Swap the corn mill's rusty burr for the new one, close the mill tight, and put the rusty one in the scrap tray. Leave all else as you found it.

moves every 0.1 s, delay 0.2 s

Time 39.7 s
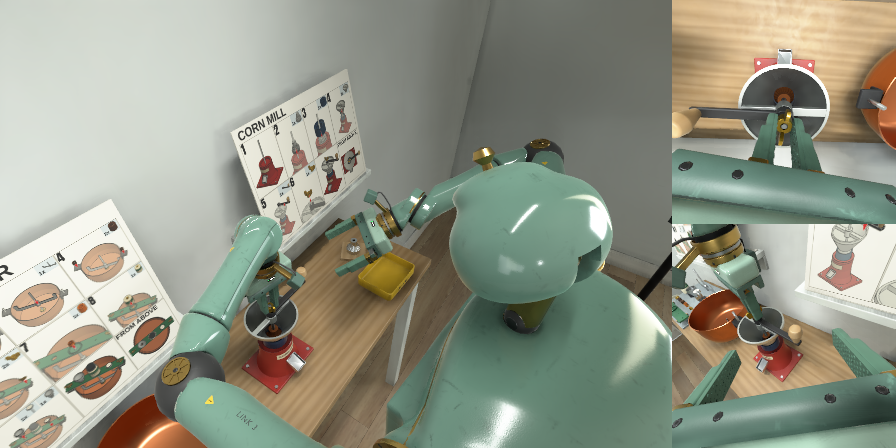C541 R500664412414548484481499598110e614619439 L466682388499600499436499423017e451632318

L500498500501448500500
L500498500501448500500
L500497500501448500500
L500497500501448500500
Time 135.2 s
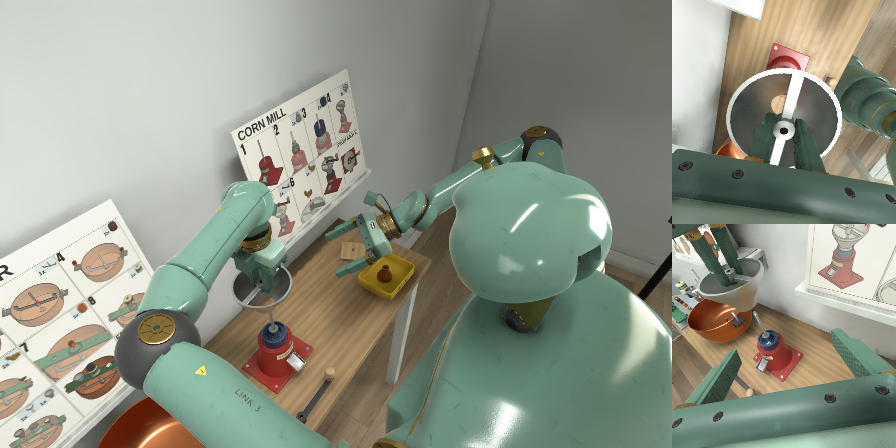C541 R500665412414548484481500598109e610611439 L464661388501600500587499450022e449605315

L501501502500502500500
L501503500
L501507499
L500511499
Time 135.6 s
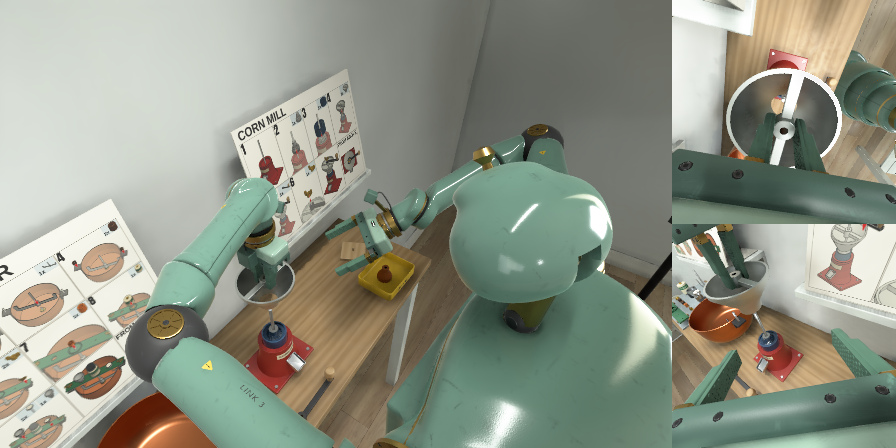C541 R500664412414547484481500598109e610610439 L465661390501600500583499444022e451606317

L500515499
L500517500
L500517500
L500517500
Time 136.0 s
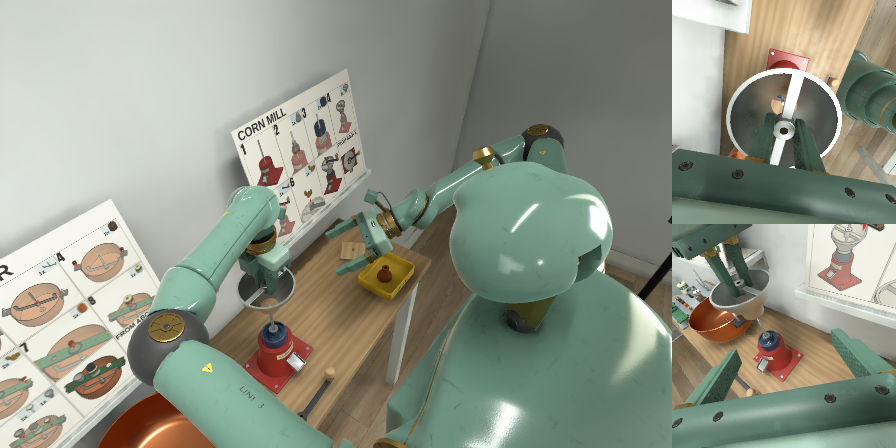C541 R500664412414547484481500598109e610610439 L465666390501600500583499444022e450609317

L500515499
L500513499
L500509499
L500505499
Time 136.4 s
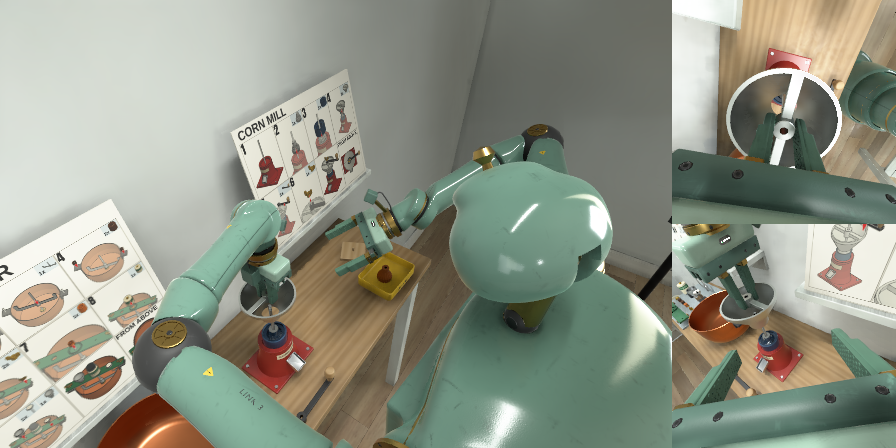C541 R500664412414547484481500598109e610610439 L465674390501600500583499444022e450614318

L501501499
hold
hold
hold
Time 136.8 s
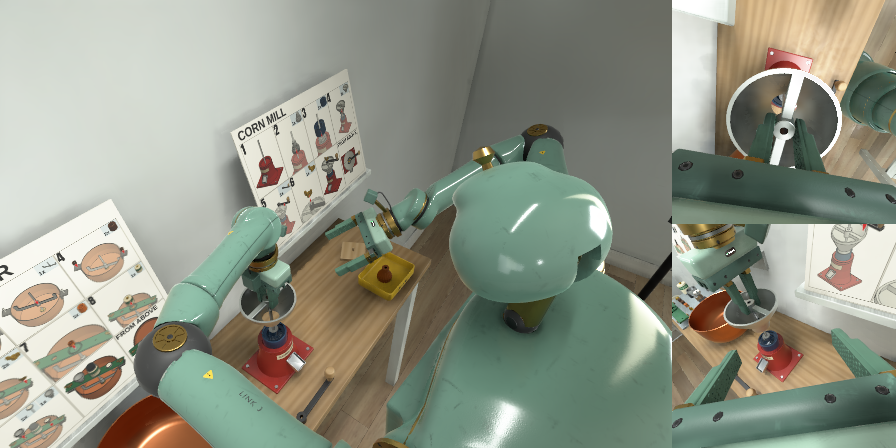C541 R500664412414547484481500598109e610610439 L465677390501600500583499444022e449616318

L500499500
L501501500
L501502500
L501503500
L501504500
L501505500
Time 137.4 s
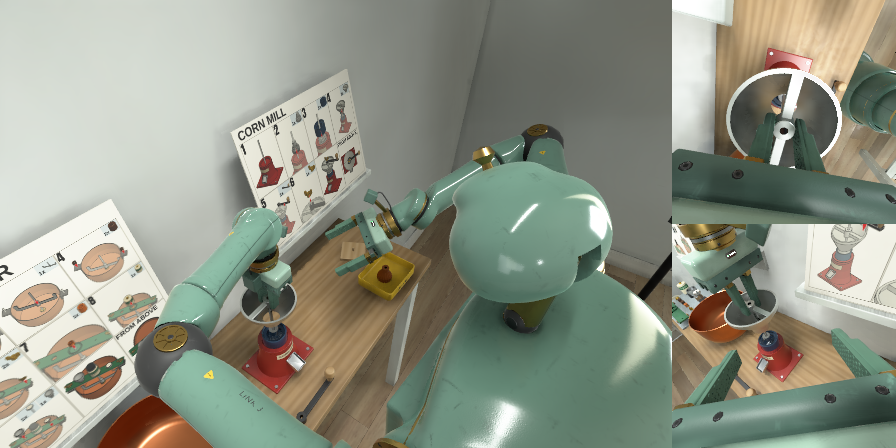C541 R500664412414547484481500598109e610610439 L465678390501600500583499444022e450616318

L500504499
L500504499
L501503500
L501501500
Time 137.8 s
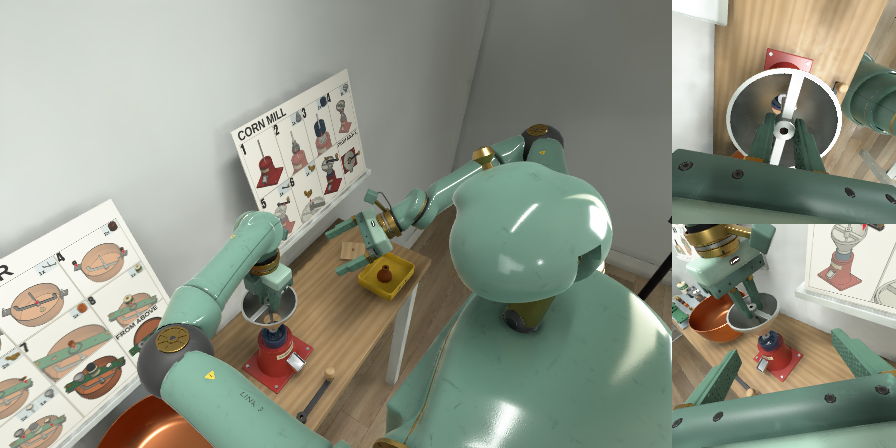C541 R500664412414547484481500598109e610610439 L465680390501600500583499444022e450618318

hold
hold
L500502500
L500505500
L500508500
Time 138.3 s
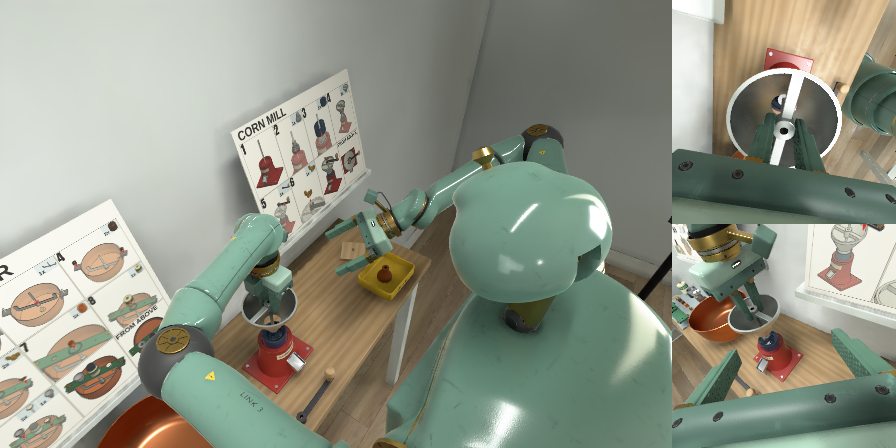C541 R500664412414547484481500598109e610610439 L465681390501600500583499444022e450618318

L501511499
L501512499
L501511499
L501509500
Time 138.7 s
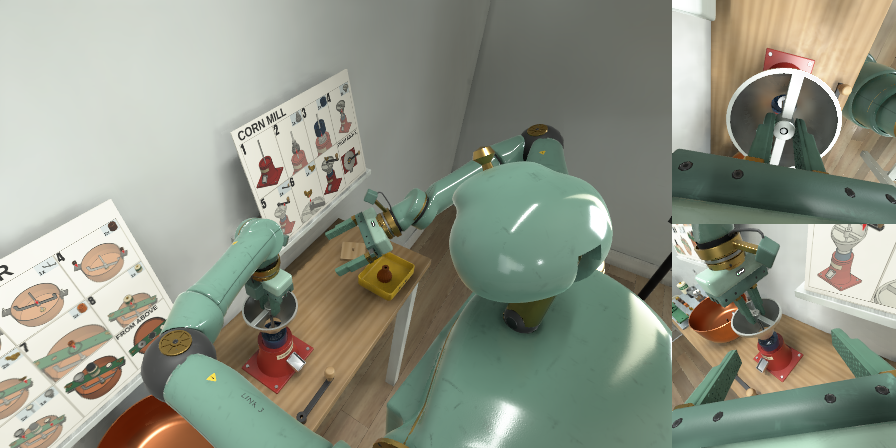C541 R500664412414547484481500598109e610610439 L465685390501600500583499444022e450621318

L501506500
L501503500
L501502499
L501503499
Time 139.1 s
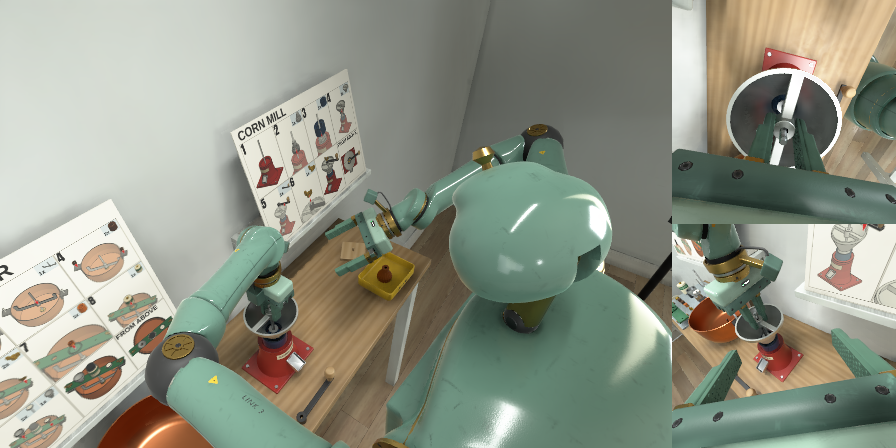C541 R500664412414547484481500598109e610610439 L465689390501600500583499444022e450623319

L501504500
L501505500
L501504499
L501503499
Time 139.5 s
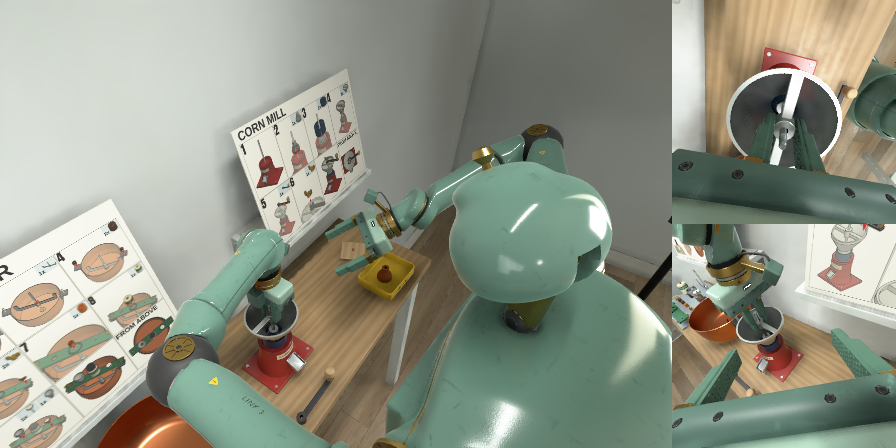C541 R500664412414547484481500598109e610610439 L465691390501600500583499444022e450625319

L501502500
hold
hold
L501501500500500500518
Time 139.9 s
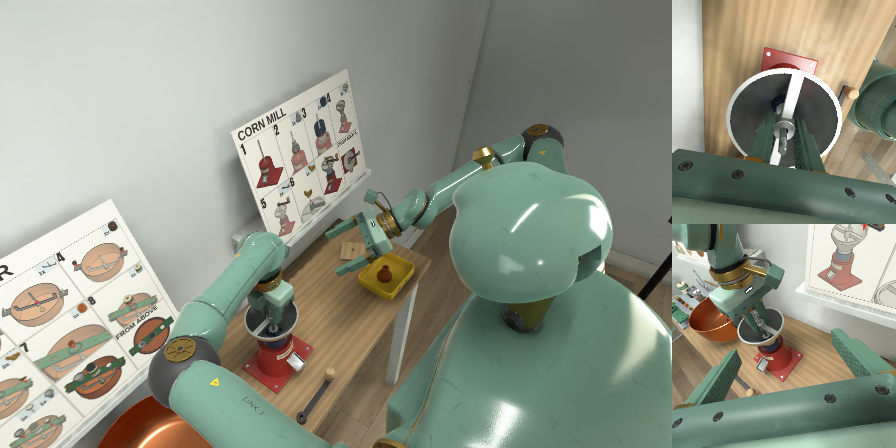C541 R500664412414547484481500598109e610610439 L465692390501600500583499444022e450625319

L501500500
L500499500
hold
hold
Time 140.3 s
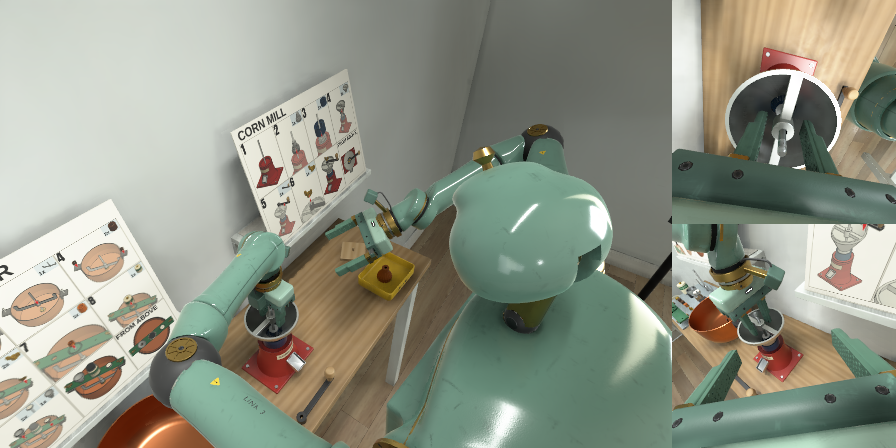C541 R500664412414547484481500598109e610610439 L465693390501600500583499444040e451626319

hold
L500497499
L500494499
L500491499
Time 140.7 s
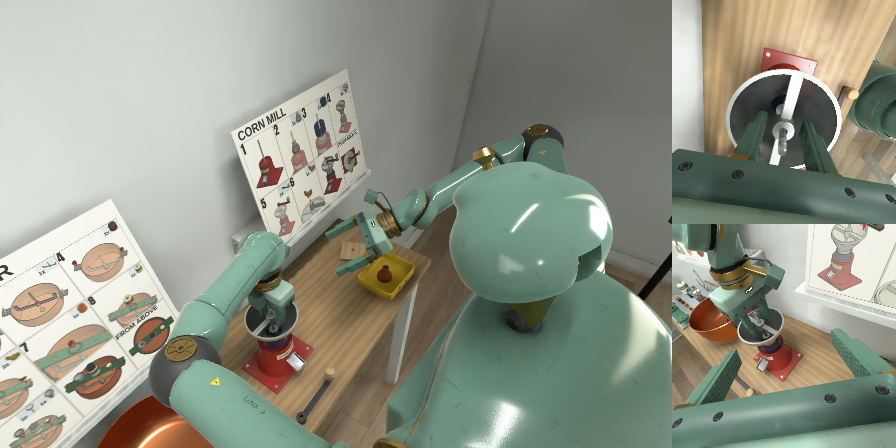C541 R500664412414547484481500598109e610610439 L465692390501600500583499444040e451626319

L500487499
L500482499e498485499
L500477500
L501472499
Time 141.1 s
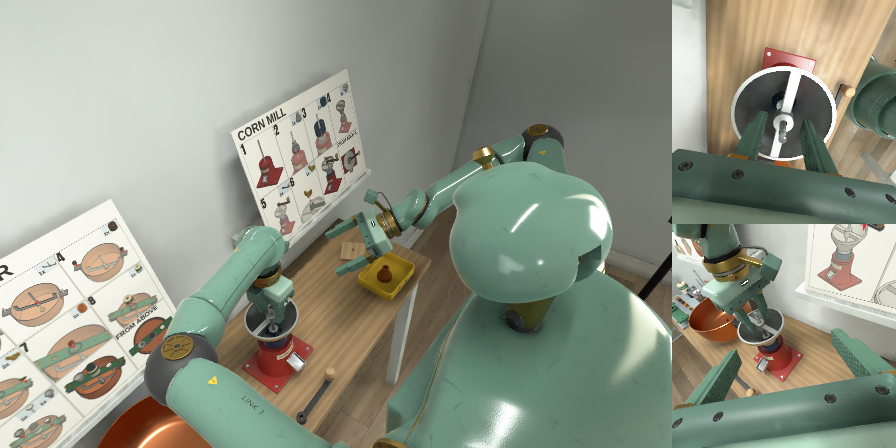C541 R500664412413547484481500598109e610610439 L465688390501600500583499444040e450623318

L502470498
L504477490
L507485482
L511493473
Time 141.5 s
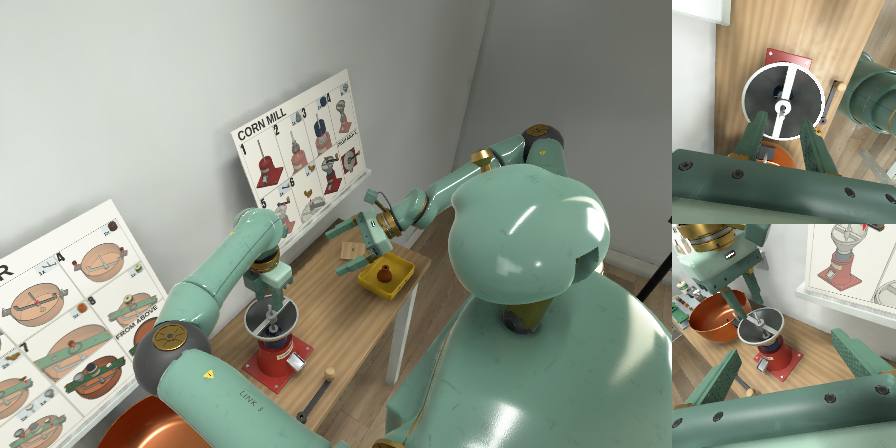C541 R500664412413547484481500598109e610610439 L466676389501600500583500444040e449615318

L514500466
L515502463
L516502463
L516503463
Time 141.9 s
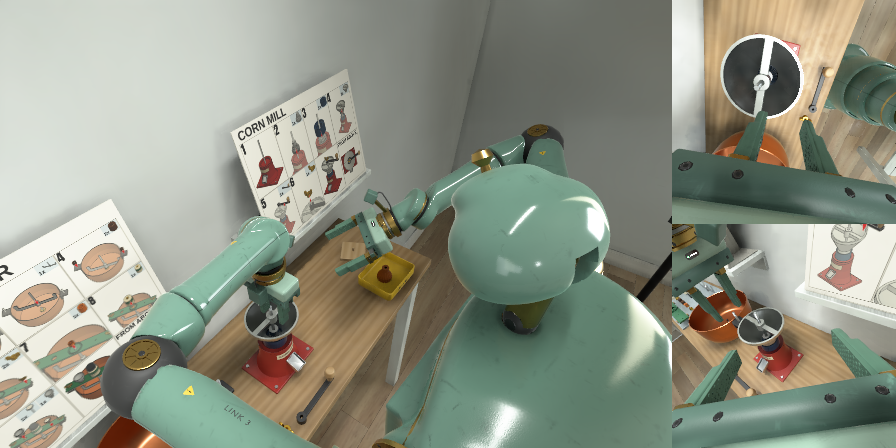C541 R500664412413547484481500598109e610610439 L470674377500600500583500444040e445611309

L515504464
L514507466
L513511471
L511521479
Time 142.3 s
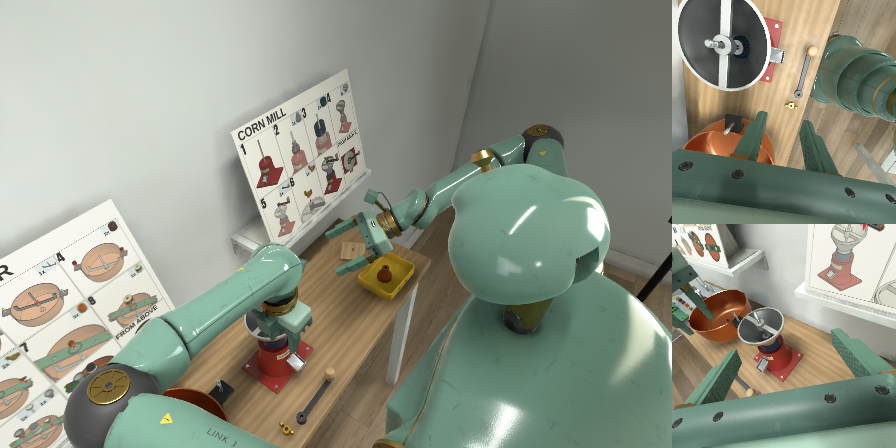C541 R500664412413547484481500598109e610610439 L477675362500600501583500444040e440609299

L508530487
L506535492
L504537493
L504538494
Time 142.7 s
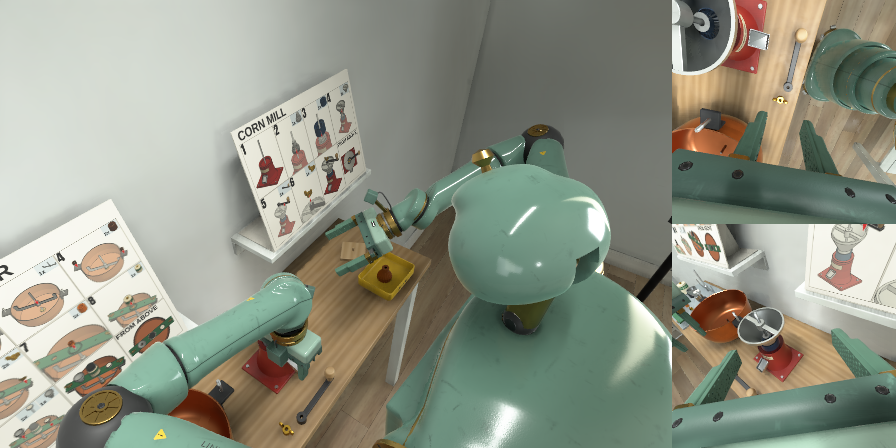C541 R500664412414547484481500598109e610610439 L481686354501600500583499444040e438614295

L503538496
L503538498
L501539499
L500539500501500500500
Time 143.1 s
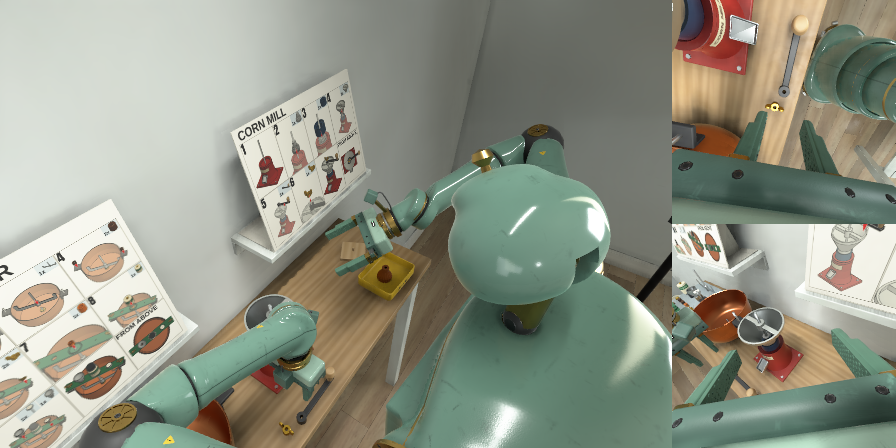C541 R500664412414547484481500598109e610610439 L482703352501600499583499444040e439625296

L499538499
L499536500
L500533500
L500527500
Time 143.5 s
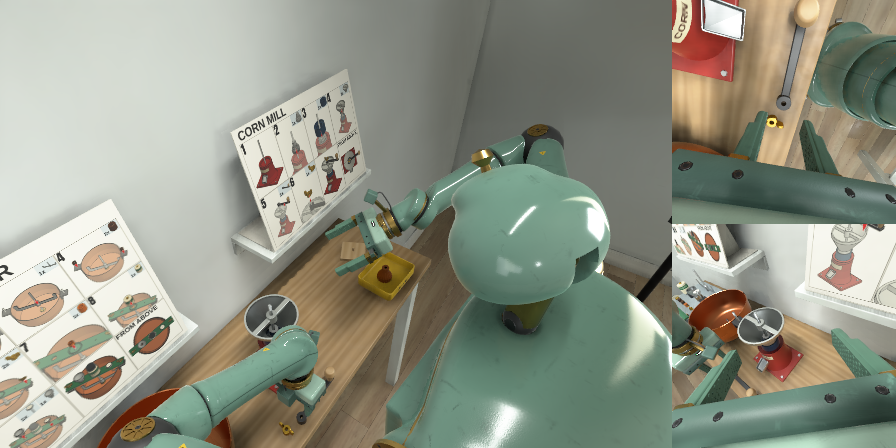C541 R500664412414547484481500598109e610610439 L482720351501600500583499444040e441638296

L499523500
L499519501
L499514500
L500509500
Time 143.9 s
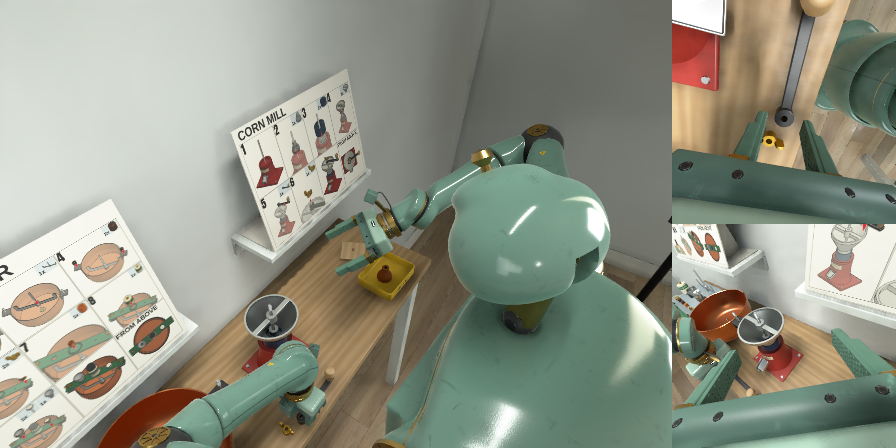C541 R500664412414547484481500598109e610610439 L482732352501600500583499444040e443646297

L500505500
L501502500
hold
L500500500
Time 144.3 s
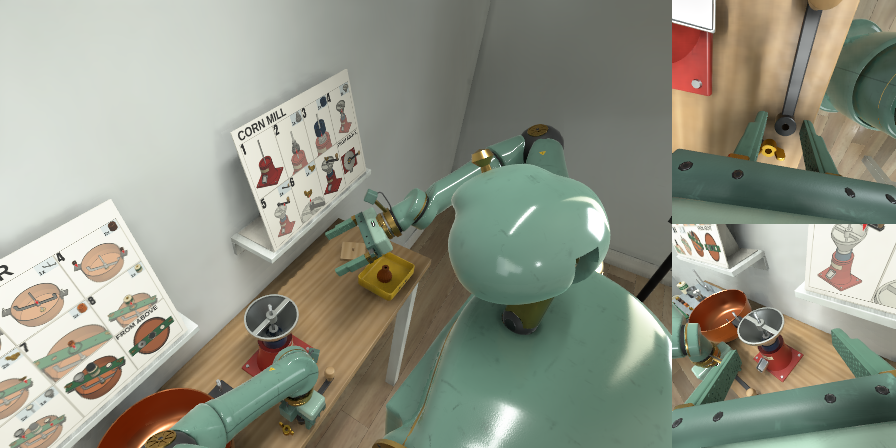C541 R500664412414547484481500598109e610610439 L482736352501600500583499444040e444649297

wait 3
L501499499500500500492
L501499499500500500460
hold
hold
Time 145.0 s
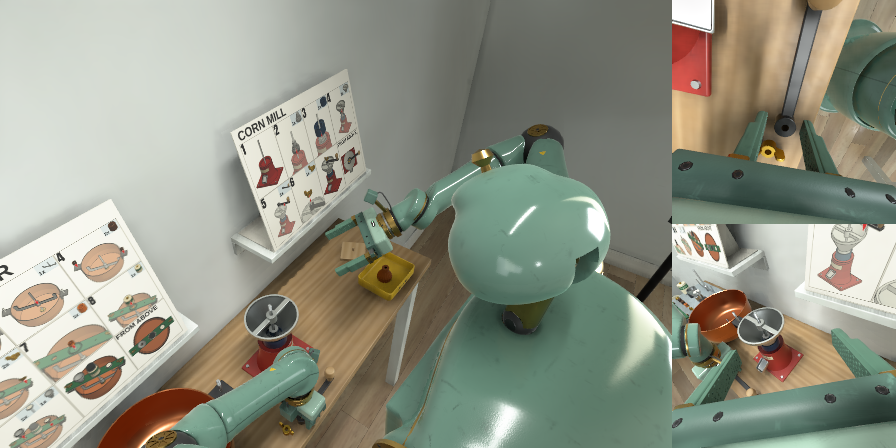C541 R500664412414547484481500598109e610610439 L482736352501600500583499444033e444649297

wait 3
L500498499
L500495499
L501491500
L501487500
L501482500
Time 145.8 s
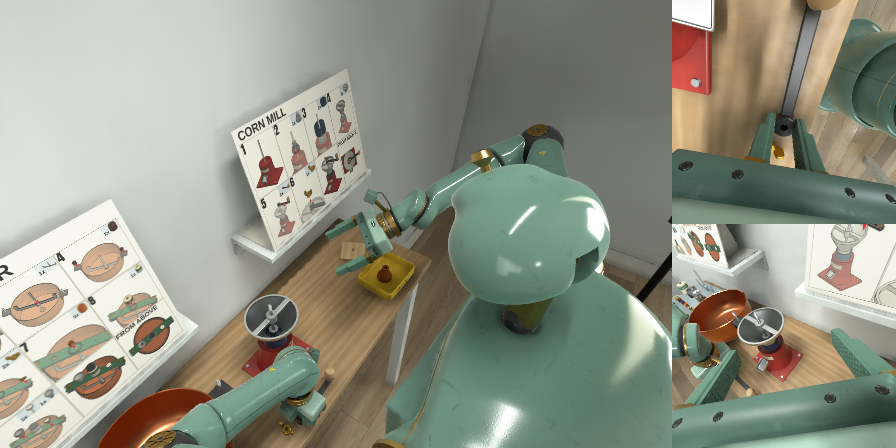C541 R500664412414547484481500598109e610610439 L482735351501600500583499444022e444649296

L501478500
L500474500
L500470500
L500467500
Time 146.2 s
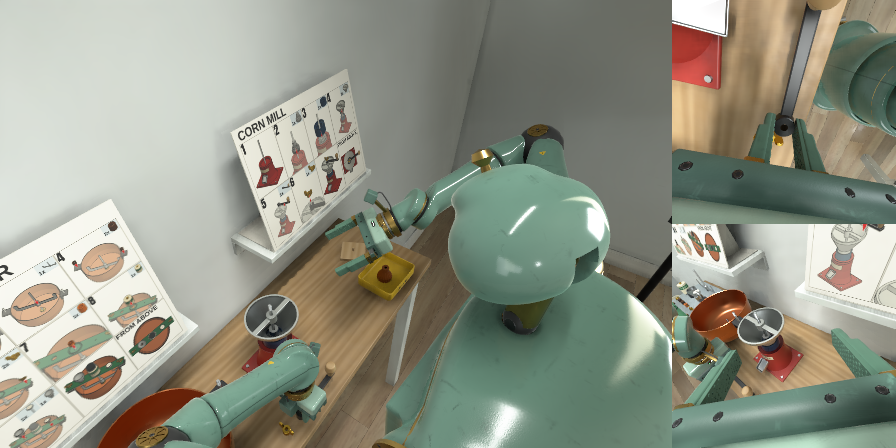C541 R500664412414547484481500598109e610610439 L482728352501600500583500444022e442644296

L500464500
L500463500
L501464500
L500464499
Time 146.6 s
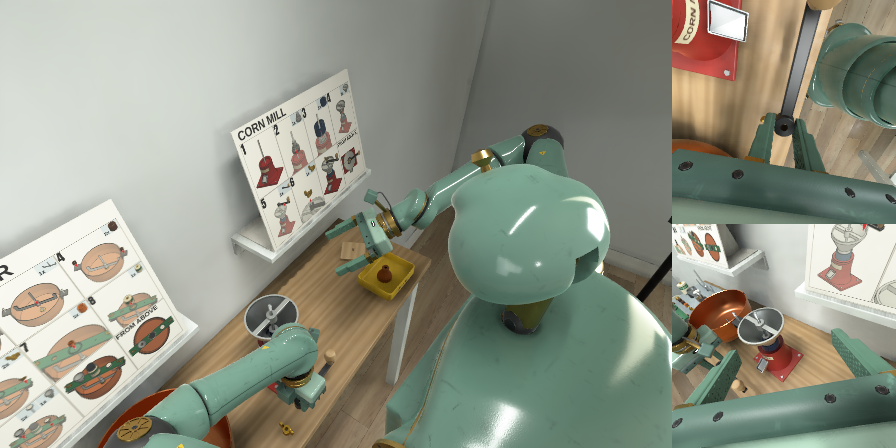C541 R500664412413547484481500598109e610610439 L482713352501600500583500444022e440635296

L499462500
L498462501
L498464502
L498465503
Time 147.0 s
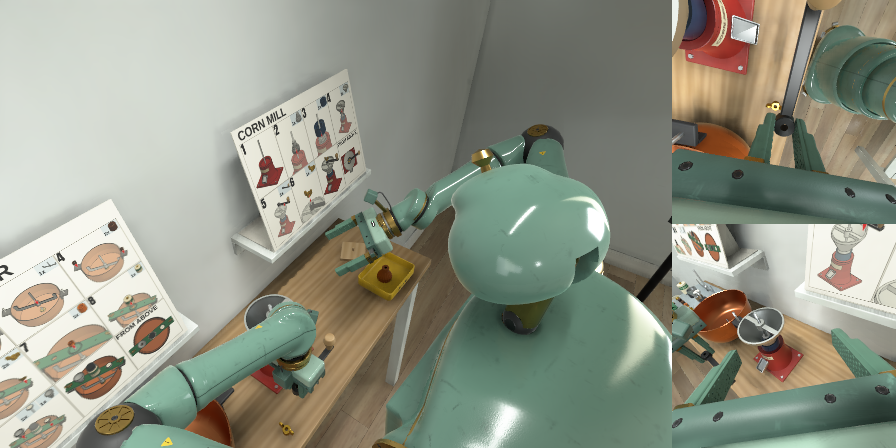C541 R500664412413547484481500598109e610610439 L482697351501600500583500444022e438623295

L497466504
L495471509
L492478515
L487486522
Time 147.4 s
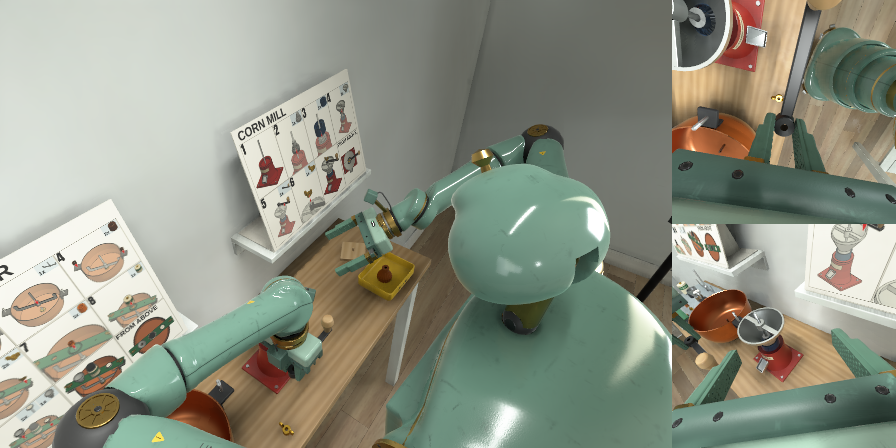C541 R500664412413547484481500598109e610610439 L481682353501600500582500443022e438612294

L484492527
L482496529
L483497531
L483497532
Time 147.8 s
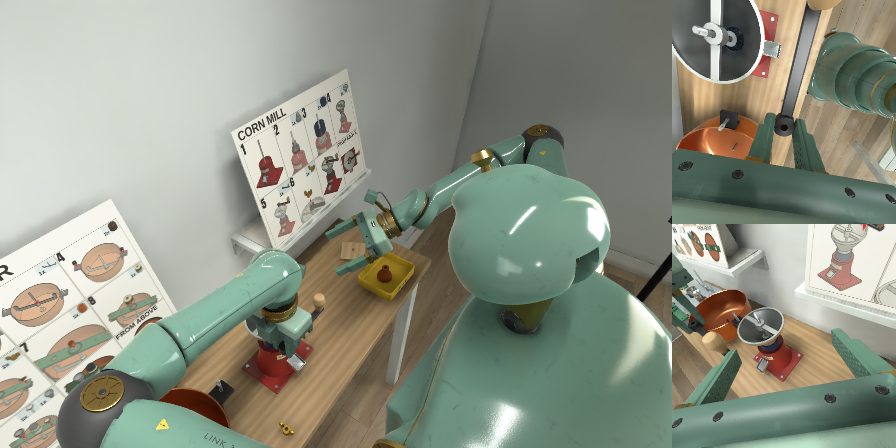C541 R500664412414547484481500598109e610610439 L476675362501600499583499444022e440609298

L484497533
L488498532
L493500529
L496501525
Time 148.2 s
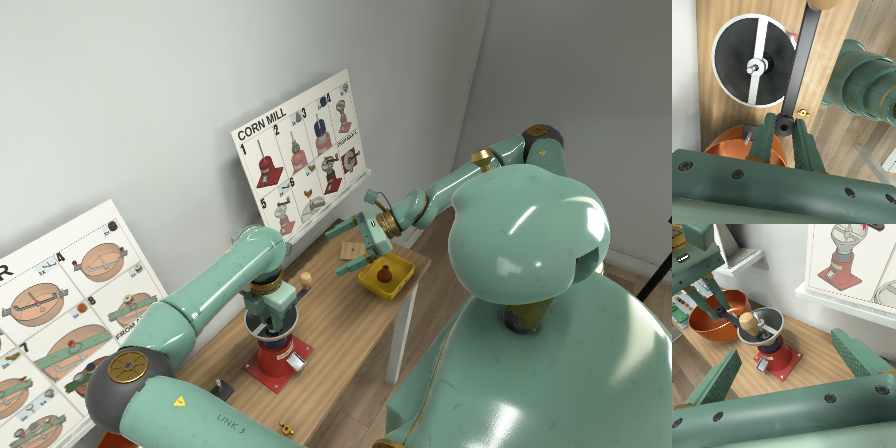C541 R500664412414547484481500598109e610610439 L468674376501600499583498444022e443610307

L497502522
L497503517
L498503511
L499503505
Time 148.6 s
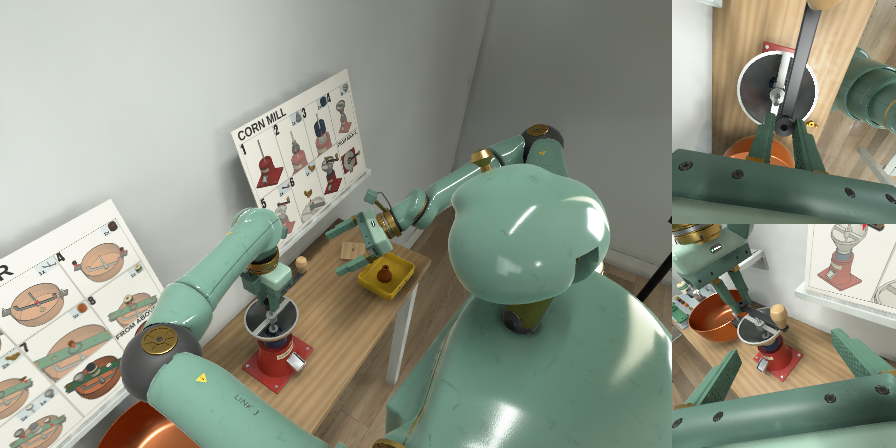C541 R500664412414547484481500598109e610610439 L466675387501600499583499444022e448612315

L500503502
hold
hold
hold
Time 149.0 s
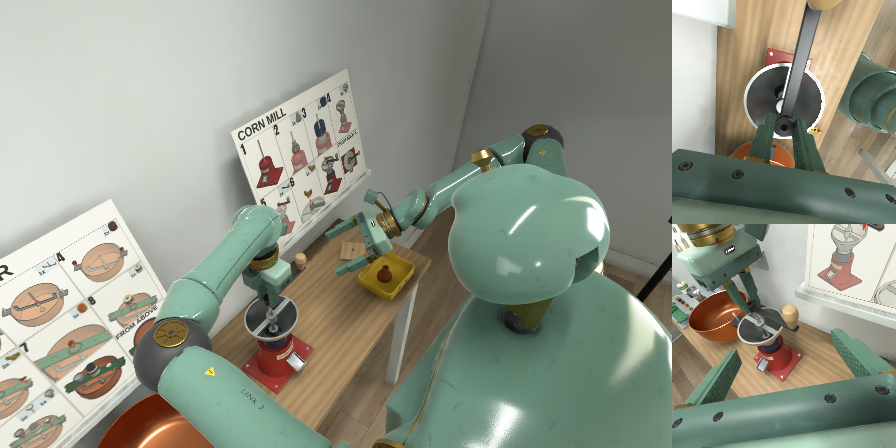C541 R500664412414547484481500598109e610610439 L465676390501600500583499444022e450614318

L501500500500500500500
L501502500499500501500
L500504499498500501500
L500505499498500501500
L500505499499500501500
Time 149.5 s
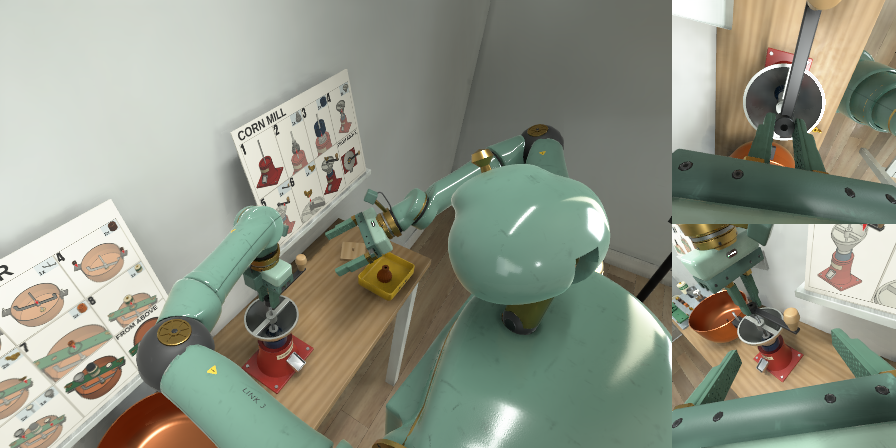C541 R500664412414547484481500598109e610610439 L465677390500600499583499444022e450614319

L501504499
L501504499
L500504500
L501504500
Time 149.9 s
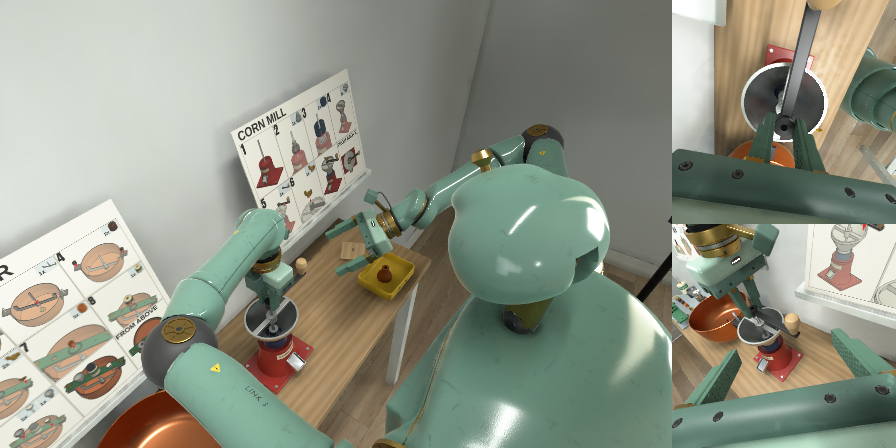C541 R500664412414547484481500598109e610610439 L465680390499600497583499444022e451615320

L501503500
hold
hold
hold
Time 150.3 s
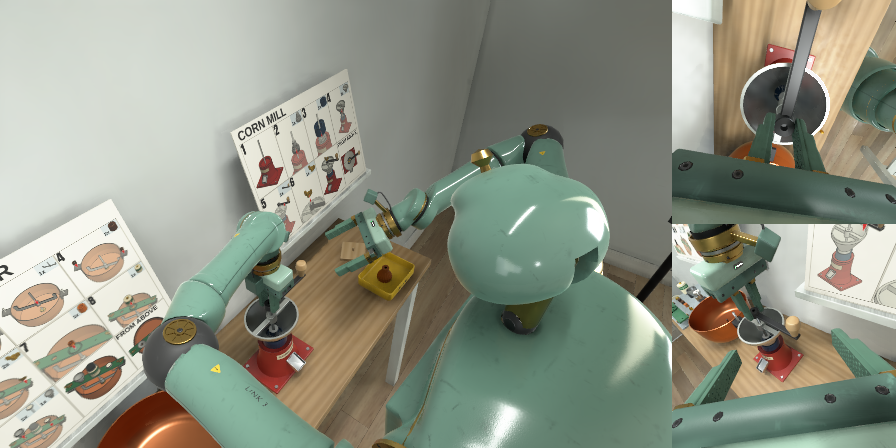C541 R500664412414547484481500598109e610610439 L465681390499600497583499444022e451616320

L501500500
L502501500
L501503500
L501504500
L502506500
L502507500
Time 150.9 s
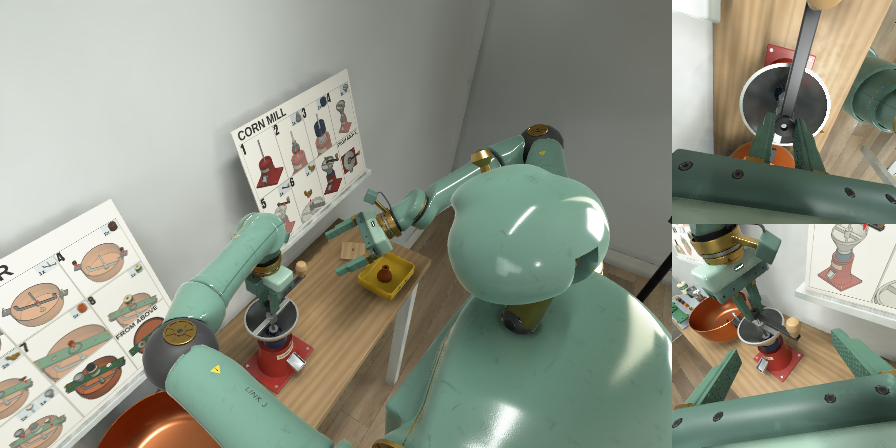C541 R500664412414547484481500598109e610610439 L465682390499600497583499444022e451617320

L502507500
L502507500
L502506500
L502505500
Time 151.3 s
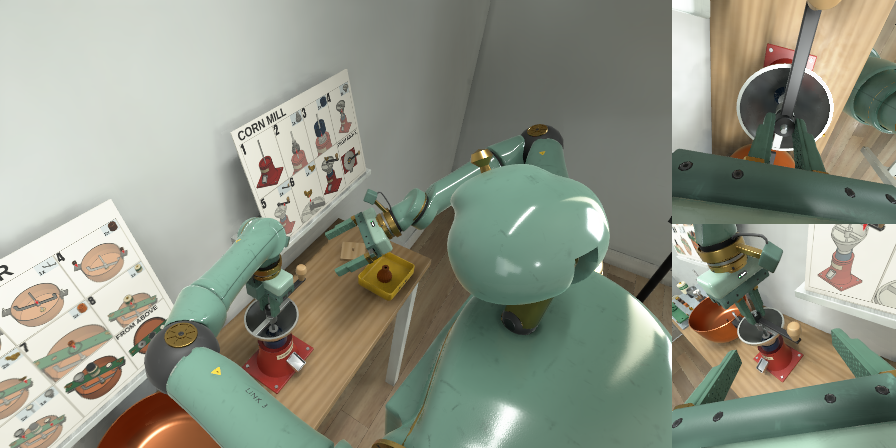C541 R500664412414547484481500598109e610610439 L465685390499600497583499444022e451619320

L502503500
L502503500
hold
hold
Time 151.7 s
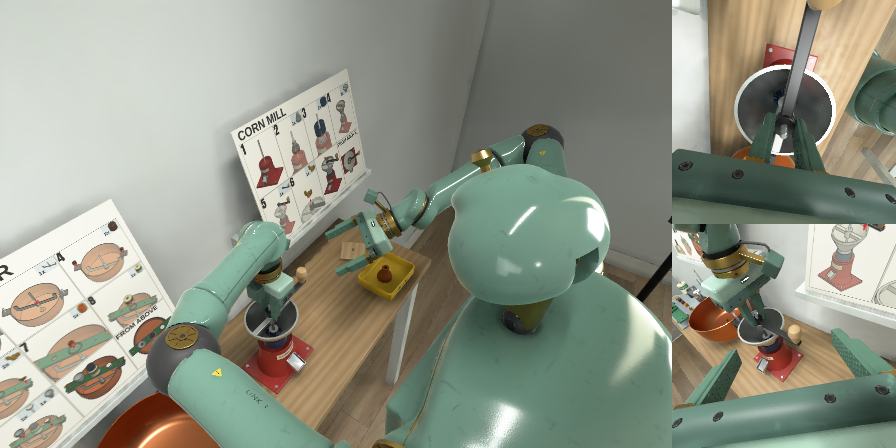C541 R500664412414547484481500598109e610610439 L465687390498600497583500444022e451620320

L502501501501500499500
L502500501501500499518
L502499501501500499500
hold
hold
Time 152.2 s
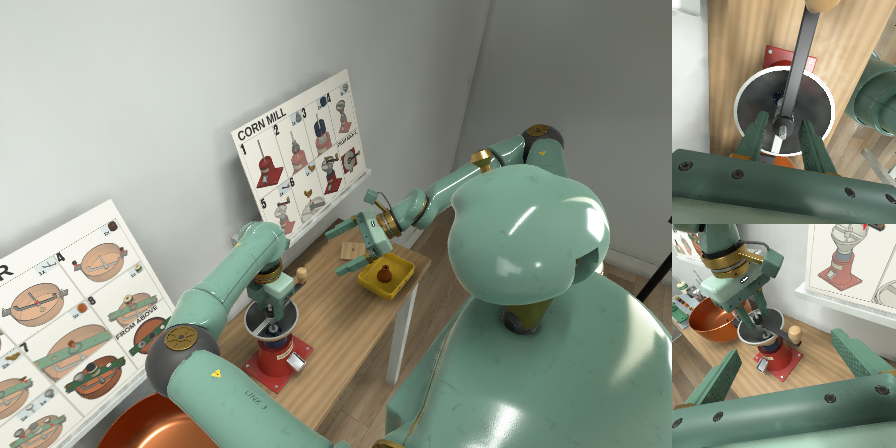C541 R500664412414547484481500598109e610610439 L465687390499600498583499444040e451620320

hold
hold
hold
L500498499
L500495499
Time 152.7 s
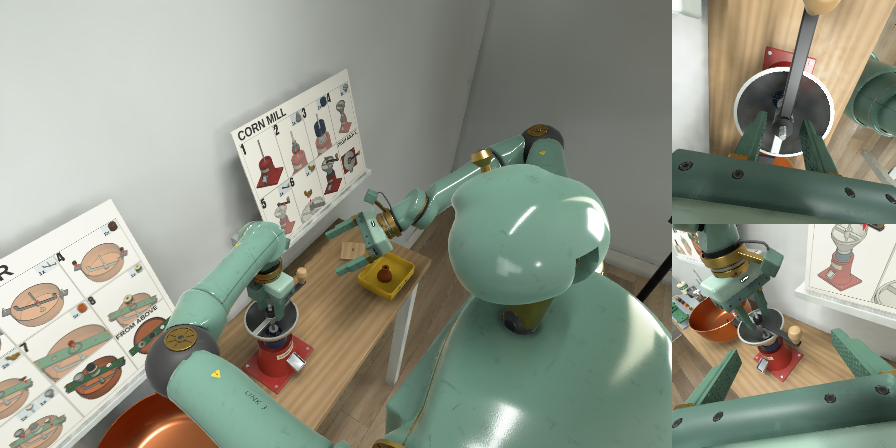C541 R500664412414547484481500598109e610610439 L465687390500600498583499444040e451620320

L500489499
L501484499501500500500
L501479499501500499500
L501477498501499499500
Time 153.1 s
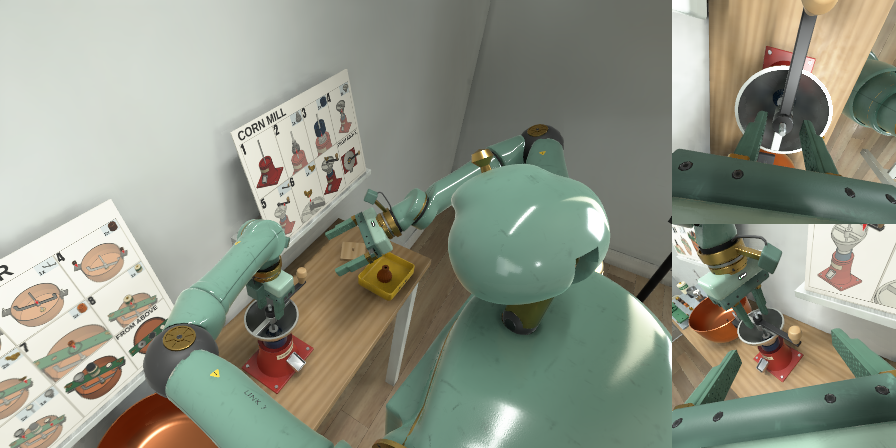C541 R500664412414547484481500598109e610610439 L465685390500600498583499444040e450619319

L501477494501496500500
L503480487500493500500
L504489480500488499500
L506498474500483499500
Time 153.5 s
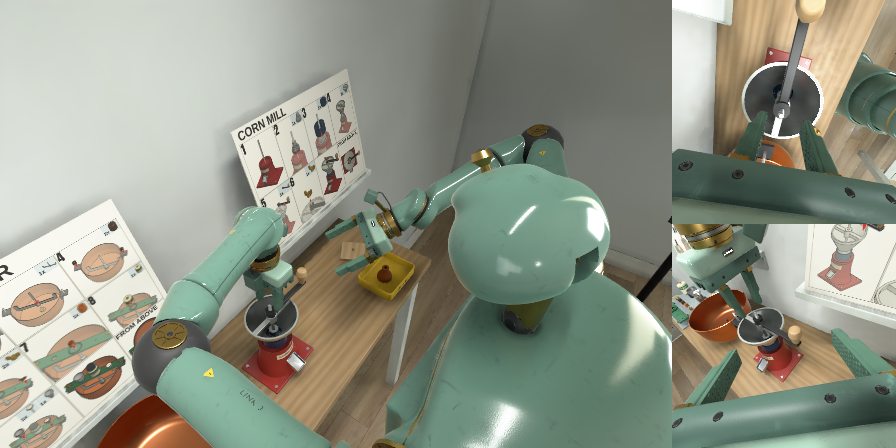C541 R500664412414547484481500598109e610610439 L466675389500600500584500446040e449613317

L507502470500481500500
L507502469500481500500
L506502469499482499500
L506502469499482499500
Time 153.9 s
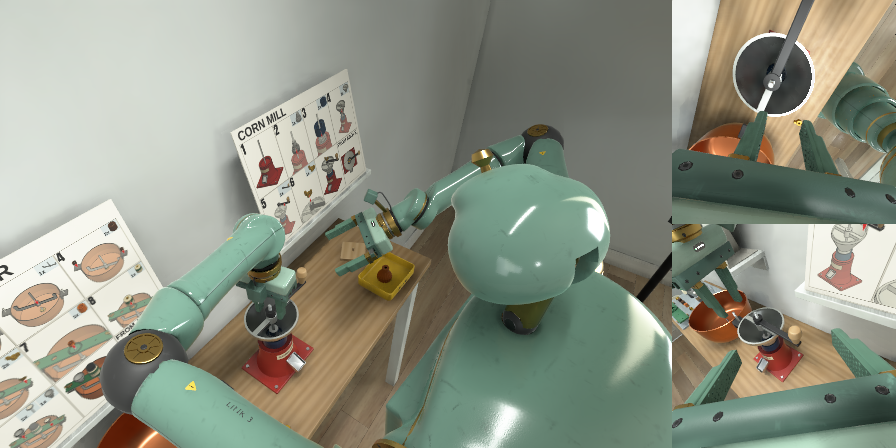C541 R500664412414547484481500598109e610610439 L467673379500600501594500466040e445608309

L506503469500481500500
L506503470500481500500
L506502470499481499500
L506503471499481499500
